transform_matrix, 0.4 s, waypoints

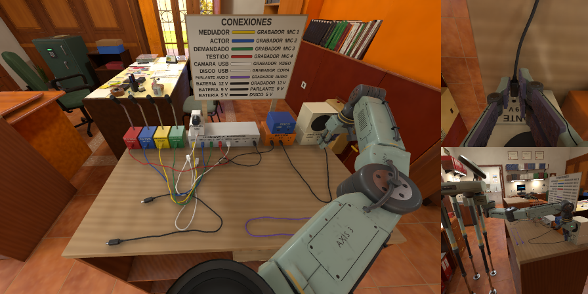R 787 -465 50, 22 2 -97, -6 100 1, 12. Base. Head 0 41. Camera 240 0 505, 75 0 -66, 0 -100 0
matrix: -0.973 -0.061 0.222 0.787 -0.058 0.998 0.019 -0.465 -0.222 0.005 -0.975 0.050; gripper: 0.012
base: 0.000 0.000 0.000
head: 0.001 0.719

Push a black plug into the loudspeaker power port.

matrix: -0.973 -0.061 0.223 0.791 -0.059 0.998 0.017 -0.465 -0.224 0.003 -0.975 0.050; gripper: 0.008
